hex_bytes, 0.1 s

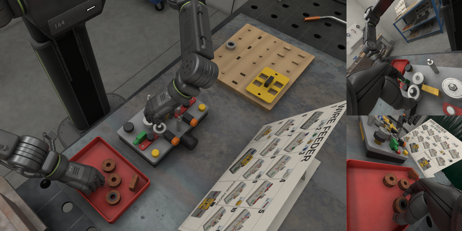R -228 755 305, 0 100 0, 99 0 -10, 29, tips 13 11 105, 13 68 105, 5 36 62, -8 34 55, -18 33 50. L -39 662 458, 0 100 0, 98 0 22, 29, tips 12 -10 104, 12 -68 105, 5 -36 62, -8 -34 55, -18 -33 49. Base. Camera 778, 0 82 58, 100 0 0

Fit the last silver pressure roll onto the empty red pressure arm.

800800800800800800A3A80080080080080080080080080080080080080080080089F8BE7FB7FC800752A0D800800800800800800800800800800800800800800800800800800
